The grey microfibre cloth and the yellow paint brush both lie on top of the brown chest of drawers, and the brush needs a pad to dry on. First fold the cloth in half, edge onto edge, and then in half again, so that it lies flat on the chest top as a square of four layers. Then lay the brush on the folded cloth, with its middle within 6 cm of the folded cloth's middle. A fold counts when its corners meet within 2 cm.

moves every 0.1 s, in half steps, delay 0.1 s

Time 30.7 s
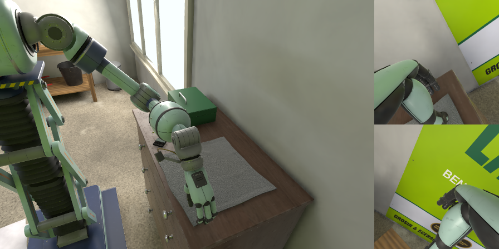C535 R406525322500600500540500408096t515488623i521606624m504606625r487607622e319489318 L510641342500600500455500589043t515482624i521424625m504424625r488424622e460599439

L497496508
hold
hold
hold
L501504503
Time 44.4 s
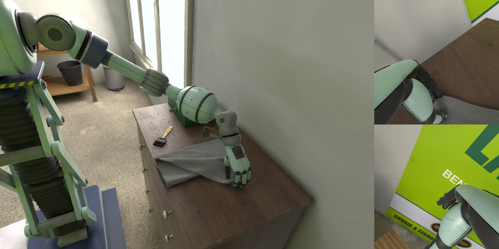C535 R406525322500600500540500408096t515488623i521606624m504606625r487607622e319489318 L543647376500600500458500591023t515478624i521441626m504439625r488440622e468587447

Li500505500m500505500r500506500
L494510504i500506500m500505500r500506500
Li500506499m500505500r500506500
Li500506499m500505500r500506500
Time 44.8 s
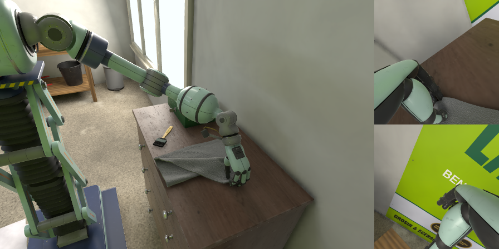C535 R406525322500600500540500408096t515488623i521606624m504606625r487607622e319489318 L543647376500600500458500591017t515479624i521447626m504445625r488447622e468587447

Lm500505500
Lm500505500
Lt501487498i499504498m500503498
Lt502476495i499509496m500505497
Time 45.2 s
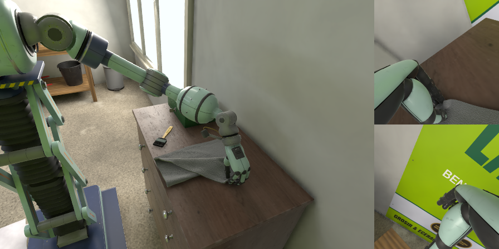C535 R406525322500600500540500408096t515488623i521606624m504606625r487607622e319489318 L543647376500600500458500591010t515478624i521454624m504451626r488452622e468587447

L496510505t504466489i498514493m501507495
L496510505t504468489m501507496
Lt503469489
Lm500505498
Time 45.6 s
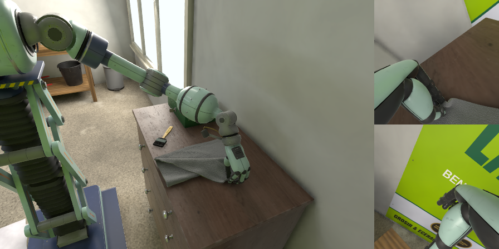C535 R405525322500600500540500408096t515488623i521606624m504606625r487607622e319489318 L543647376500600500458500591001t515472624i521456623m505456622r488453622e468587447

Lt504469488m500506498
hold
L499500504500500500500
L497498508
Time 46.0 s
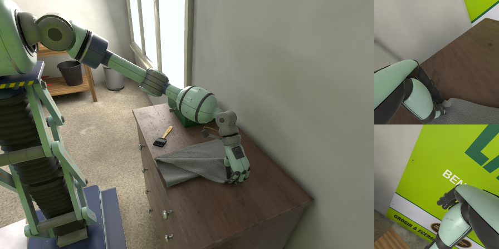C535 R406525322500600500540500408096t515488623i521606624m504606625r487607622e319489318 L543647376500600500458500591000t515471624i521455624m507456623r488453622e468587447

L495498513
L492484523497502501500
L490468533t503469488
L491450543498504499500
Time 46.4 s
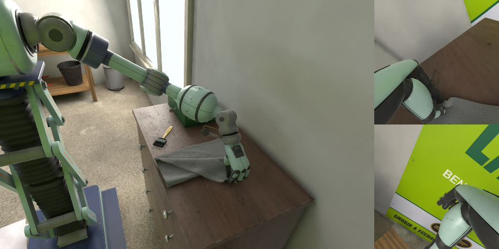C535 R406525322500600501540501408096t515488623i521606624m504606625r487607622e319489318 L543646378500600500459500591000t515471624i521455624m507456624r488453622e468587450

L489442549498506499500
L487440559500506500500i498515492
L489446566500508500500
L487460576499510502500
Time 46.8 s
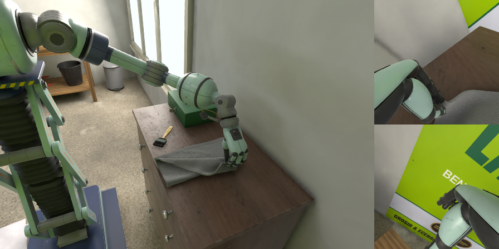C535 R406525322500600501540500408096t515488623i521606624m504606625r487607622e319489318 L541635387501600499462501592000t515470624i521454624m507456624r488453622e467582461

L487476583499512502500
L490496581501514503500
L491512578501514503500
L493522568500510500500
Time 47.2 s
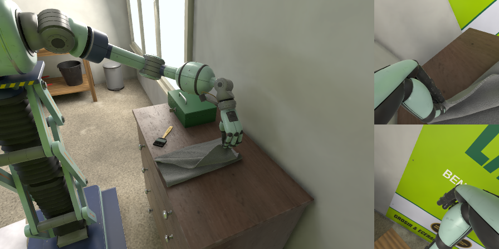C535 R406525322500600501540501408096t515488623i521606624m504606625r487607622e319489318 L539630404500600499470501595000t515470624i521454624m507456624r488453622e463580470

L493530561500508500500
L495534556502506501500
L496536554501506503500
L495536549500506500500
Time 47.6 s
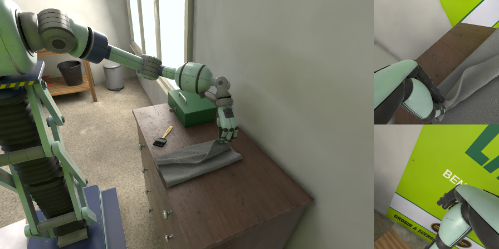C535 R406525322500600501540501408096t515488623i521606624m504606625r487607622e319489318 L539636417500600499476501597000t516470624i521454624m507456624r488453622e459582473

L496532541500504500500
L497524533500504500500t503470488
L498516523
L497508514
